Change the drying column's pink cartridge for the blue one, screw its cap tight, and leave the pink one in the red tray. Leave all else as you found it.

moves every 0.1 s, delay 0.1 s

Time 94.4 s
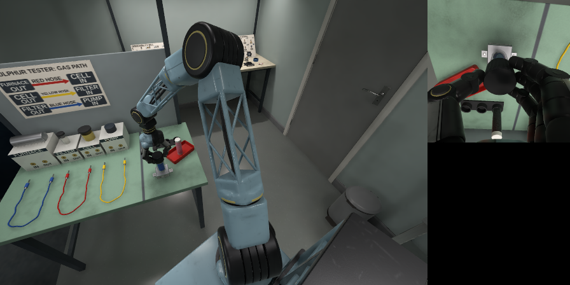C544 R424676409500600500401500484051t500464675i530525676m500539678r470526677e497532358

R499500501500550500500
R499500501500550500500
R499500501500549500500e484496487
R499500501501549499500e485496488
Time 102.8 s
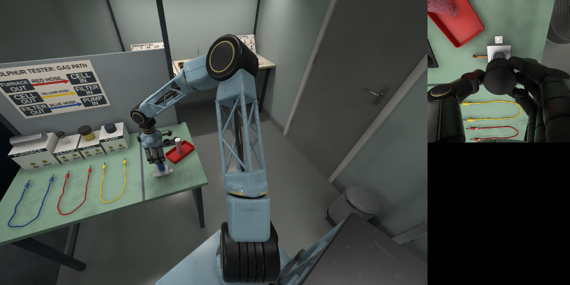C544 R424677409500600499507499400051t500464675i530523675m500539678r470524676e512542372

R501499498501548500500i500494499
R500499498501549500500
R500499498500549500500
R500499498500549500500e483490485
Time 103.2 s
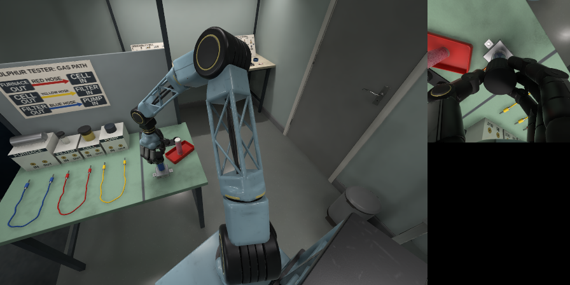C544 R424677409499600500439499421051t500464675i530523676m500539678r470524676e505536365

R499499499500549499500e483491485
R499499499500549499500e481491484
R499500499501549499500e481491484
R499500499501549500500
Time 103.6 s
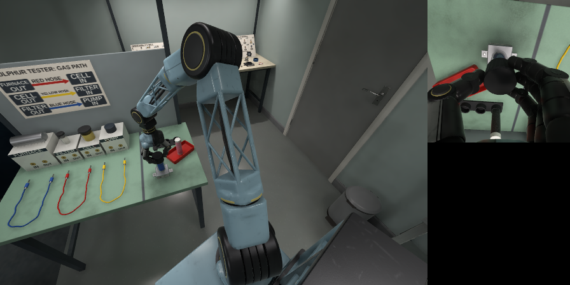C544 R424677409500600500402500482051t500465675i530523676m500539678r470524676e497533359

R499499500500549500500
R499499500500549499500
R499499501500549499500
R499499501500549499500
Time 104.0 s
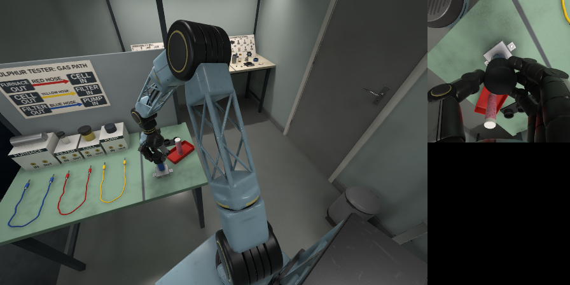C544 R424677408500600500415500552051t500465675i530523676m500539678r470524676e490530353

R499499501500549499500
R499499501500549499500
R500499502500549500500
R500499502500549500500
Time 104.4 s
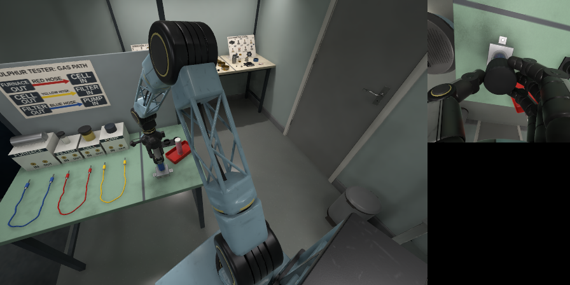C544 R424677408499600500471500596051t500464675i530523676m500539678r470524676e483529347

R500499502500549499500
R501500502500549499500e485501489
R501500502500549500500
R502500502500549500500
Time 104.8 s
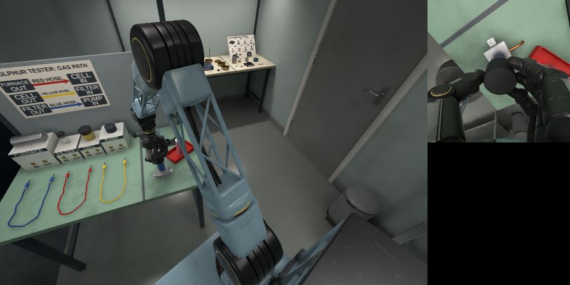C544 R424677408499600500542500591051t500464675i530523676m500539678r470524676e476528341

R502500502499549500500
R502500502499550500500
R502500501500550500500
R503500501500549499500
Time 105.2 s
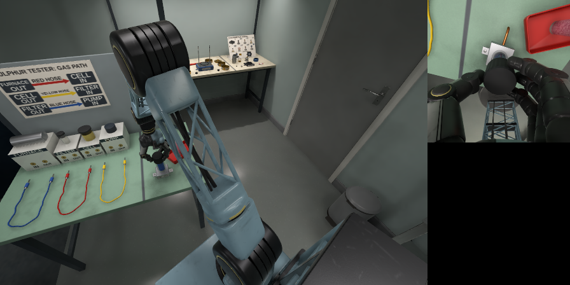C544 R424677408500600500592500538051t500464675i530523676m500539678r470523676e469529336

R503500501499549500500
R503500500500548500500
R503500500500544500500
R503500500500540500500e489502492
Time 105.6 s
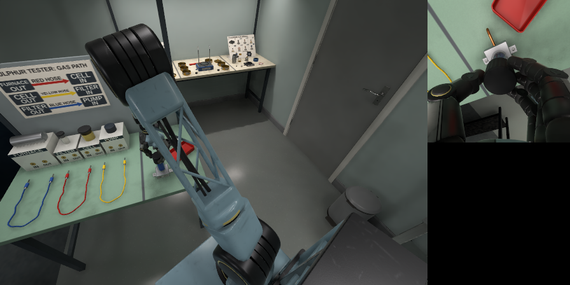C544 R424677409500600500595500470051t500464675i530522676m500538678r470524676e462531331

R503500499500535500500
R503500499500530500500
R503500499500525500500
R502500498500522500500i500499500m500475494r500489497
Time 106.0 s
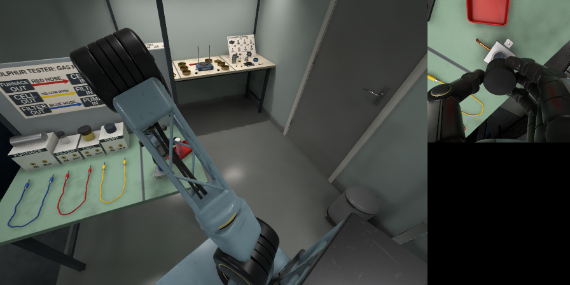C544 R424677409500600500574500433051t500464675i530518675m500538678r470526677e458532328

R501501497500519500500
R500501497500515500500i500503500r500485495
R500501497500509500500
hold
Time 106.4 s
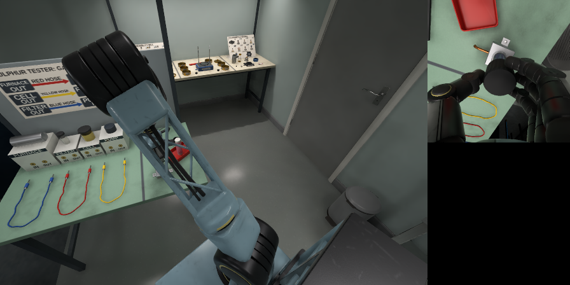C544 R424677409500600501561500421051t500465675i530519675m500539678r470526677e456533326

Ri500500501r500488496
R501501498499503500500
hold
hold
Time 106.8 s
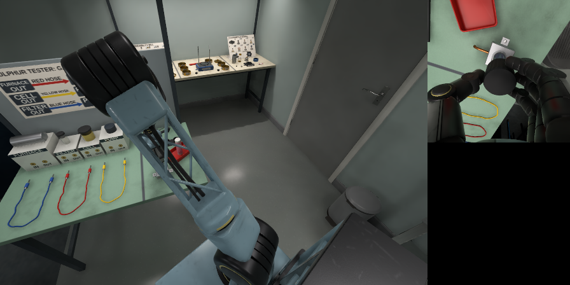C544 R424677409500600500560500420051t500465675i530519675m500539678r470525676e455533327

R501501497500501500500t500518495m500484497r500493498
Rt500503500m500497500r500499500
R501500498499501500500t500499500m500501500r500501500
R500501498499500500500i500501500
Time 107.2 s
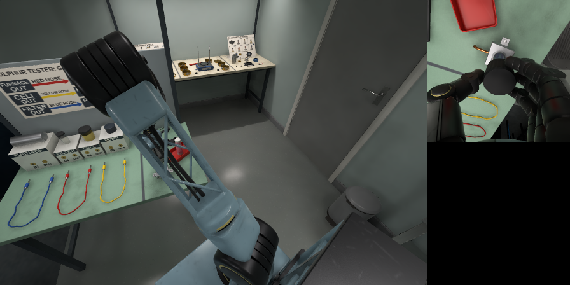C544 R424677409500600500561500421054t500462676i530519676m500539679r470526677e456533326

R500501498i500502500m500501500r500501500
R500499498t500500499i500503500m500501500r500502500
R500493498t500497500i500506500m500504500r500505500
R501485498t500493500i500516502m500507500r500513501
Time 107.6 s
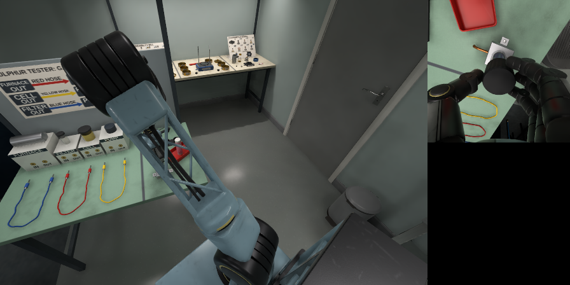C544 R424676408500600500561500421058t500460675i530522676m500541679r470528677e456532326

R501475499t500488500i500524502m500509500r500516501
R501467499t500485500i500524502m500510500r500516501
R504460495500499500500t500488500i500518500m500511499r500514500
R508456490t500489500i500513500m500511499r500513500
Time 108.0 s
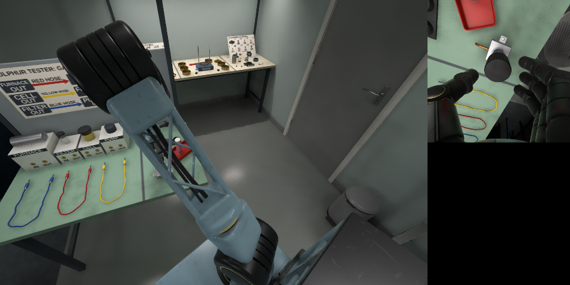C544 R425662407500600500561500421083t500447676i530548678m500552679r470547678e462526320

R512460486t500490500i500511500m500512499r500512500
R514467483t500489500i500511500m500512500r500512500
R512476484t500489500i500511500m500512500r500512500
R508483488t500488500i500511500m500511500r500512500
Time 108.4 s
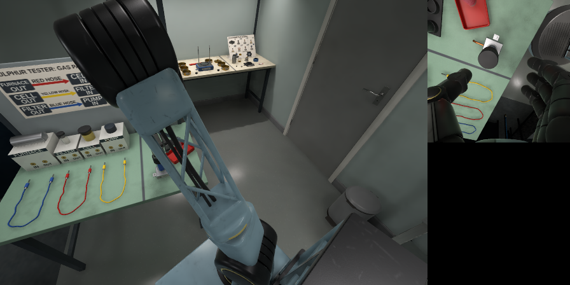C544 R430648401499600500561501421109t500435676i530562678m500567678r470562678e472518311

R504492495t500488500i500511500m500511500r500511500
R501498499t500487500i500511500m500511500r500511500
R500500500t500488500i500511500m500511500r500511500
Rt500488500i500511500m500511500r500511500
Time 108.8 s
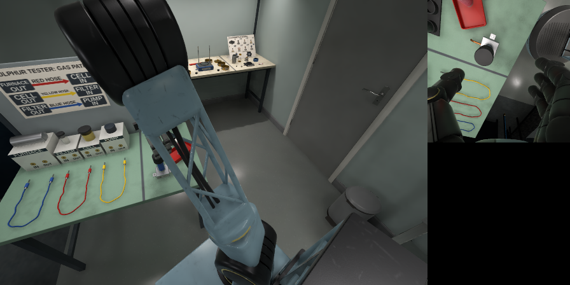C544 R431646399500600500561500421138t500420676i530576678m500582678r470576678e474517310

Rt500491501i500511500m500509500r500511500
Rt500492501i500511500r500507501
Rt500494500r500507500
Rt500496499
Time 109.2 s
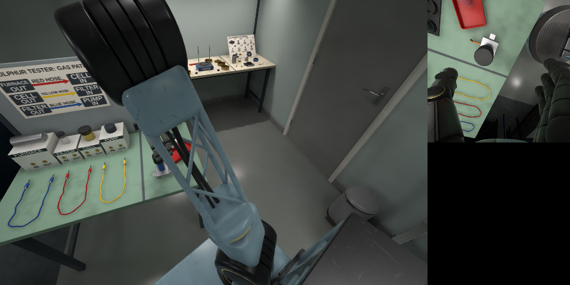C544 R431646399500600500561500421152t500409677i530590678m500591678r470588678e474517310

hold
hold
hold
hold
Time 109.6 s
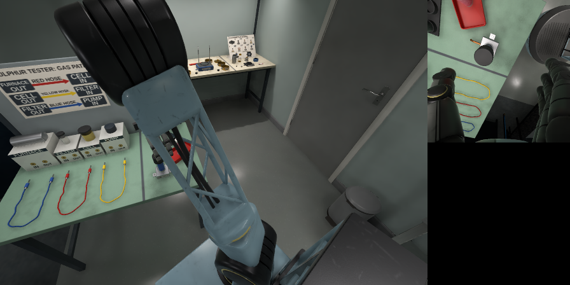C544 R431646399500600500561500421152t500408676i530591678m500591678r470591678e474517310

hold
hold
hold
hold
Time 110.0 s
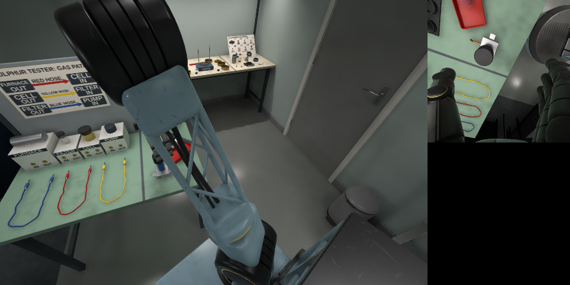C544 R431646399500600500561500421152t500407676i530591678m500591678r470591678e474517310

hold
hold
hold
hold
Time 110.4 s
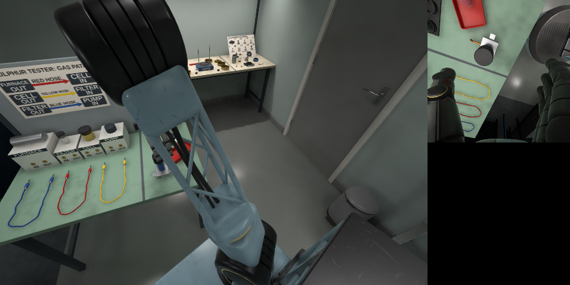C544 R431646399500600500561500421152t500407676i530591678m500591678r470591678e474517310

done
